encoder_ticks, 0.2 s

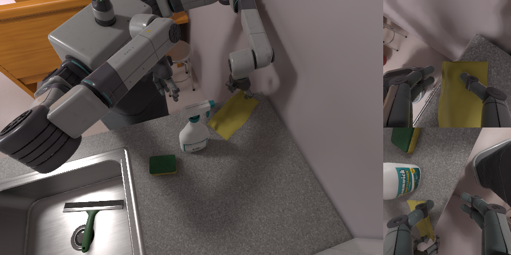R joints 138 35 -94 123 -72 93 106, 380 -74 1041, 24 -9 -97, -91 32 -26, 51, tips 0 -34 145, 12 34 147, -12 33 147. L joints 124 28 -108 86 -87 95 40, 598 143 935, 8 31 -95, 97 -26 0, 48, tips 0 33 145, 12 -32 147, -12 -32 146. Torso joints 161. Camera 664 -423 1602, -23 41 -88, 88 47 -1
3621,2446,982,3451,1228,3103,3259,51,0,-34,145,12,34,147,-12,33,147,3453,2364,822,3031,1062,3133,2504,48,0,33,145,12,-32,147,-12,-32,146,161

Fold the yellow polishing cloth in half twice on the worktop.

3621,2446,982,3451,1228,3103,3259,51,0,-34,145,12,34,147,-12,34,147,3454,2369,822,3039,1062,3133,2507,49,0,33,145,12,-32,147,-12,-33,146,161
